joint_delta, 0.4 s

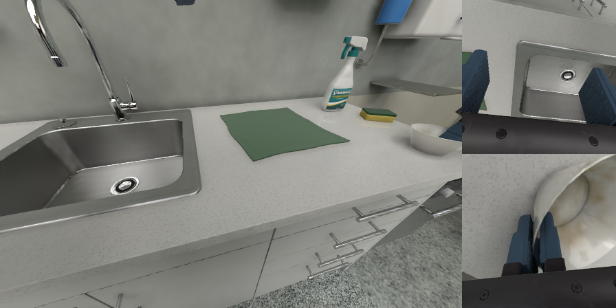R joints 109 124 -90 74 138 -85 -15, 554 -705 947, 11 41 -91, 24 87 42, 7. L joints 157 55 -57 119 134 -104 110, 458 25 1188, 0 0 -100, 0 100 0, 94. Torso joints 63. Camera 353 -22 1159, 79 -21 -58, -25 -97 0

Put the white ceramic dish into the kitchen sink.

R522509534500475457532497 L502500501500501499501500
